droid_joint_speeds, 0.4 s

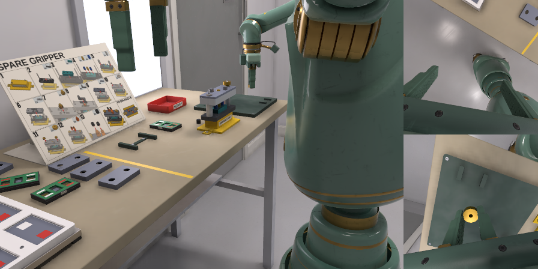R joints 67 104 -79 106 -111 80 -37, 313 -572 68, 1 0 -100, -28 96 -1, 23. L joints 16 131 11 126 162 -95 62, 338 334 323, 0 0 -100, 0 -100 0, 110. Torso joints 286. Base. Camera 118 826 400, 26 -90 -35, -96 -26 -4

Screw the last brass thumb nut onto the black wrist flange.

[-0.06, -0.11, 0.55, 0.50, -0.23, 0.60, -0.97, 0.88, 0.00, 0.00, 0.00, 0.00, 0.00, 0.00, 0.00, 0.00, 0.001, 0.000, 0.000, 0.000]
